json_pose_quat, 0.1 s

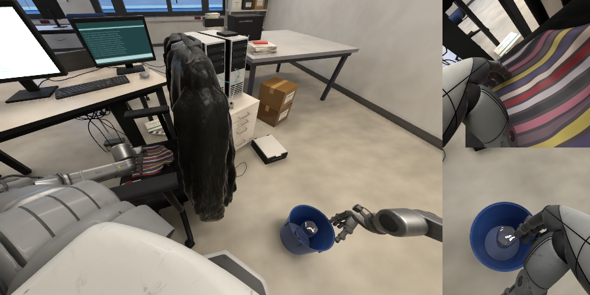R 540 -272 477, -44 27 -86, 88 -7 -47, 91, tips 10 -3 134, 25 105 136, 7 105 136, -11 105 132. L 349 736 472, -1 0 -100, -67 -74 0, 104, tips 6 31 123, 25 -130 123, 6 -131 123, -12 -131 119. Camera 121 43 1177, 59 37 -72, 53 -85 0
{"right": {"position": [0.540, -0.272, 0.477], "rotation": [0.253, -0.728, -0.632, 0.081], "gripper": 0.091, "thumb": [0.010, -0.003, 0.134], "index": [0.025, 0.105, 0.136], "middle": [0.007, 0.105, 0.136], "ring": [-0.011, 0.105, 0.132]}, "left": {"position": [0.349, 0.736, 0.472], "rotation": [0.001, 0.933, -0.359, -0.003], "gripper": 0.104, "thumb": [0.006, 0.031, 0.123], "index": [0.025, -0.130, 0.123], "middle": [0.006, -0.131, 0.123], "ring": [-0.012, -0.131, 0.119]}}

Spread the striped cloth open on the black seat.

{"right": {"thumb": [0.010, -0.002, 0.134], "ring": [-0.011, 0.105, 0.131]}, "left": {"position": [0.347, 0.734, 0.466], "rotation": [-0.004, 0.933, -0.359, 0.001], "thumb": [0.006, 0.043, 0.107], "index": [0.025, -0.140, 0.113], "middle": [0.007, -0.144, 0.111], "ring": [-0.012, -0.138, 0.112]}}
